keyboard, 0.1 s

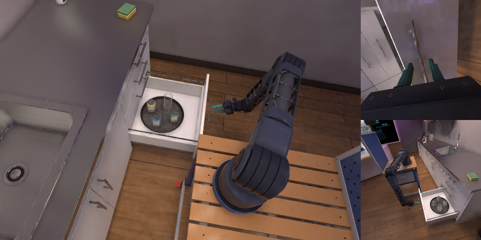R 364 1245 842, -86 50 13, 49 87 -8, 40. Camera 1469, 8 86 51, 100 -9 0

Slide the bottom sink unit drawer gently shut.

> a6 f4 w1
